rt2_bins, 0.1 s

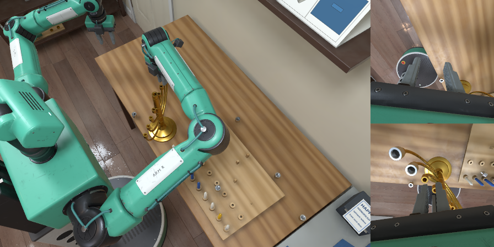R 515 110 300, 0 -1 -100, 21 -98 1, 13. L 445 452 283, 0 0 -100, 80 -60 0, 44. Base. Camera 226 -487 1146, 26 40 -88, 81 -58 -3

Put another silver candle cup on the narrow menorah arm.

0 132 112 122 128 128 131 203 128 128 128 128 128 128 153 128 128 128
